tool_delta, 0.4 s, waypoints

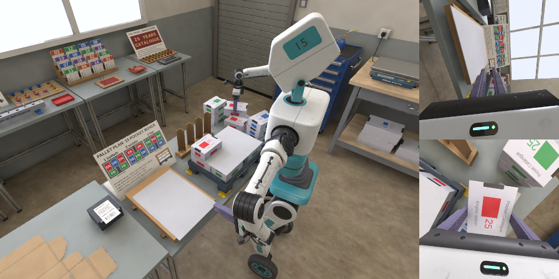R 187 918 1463, 0 100 0, 23 0 97, 111. L 34 967 667, -74 18 64, -14 -98 11, 19. Base. Camera 1122, 0 64 77, 100 0 0

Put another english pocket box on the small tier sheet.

R508401415500500450490 L500500499 B500500500
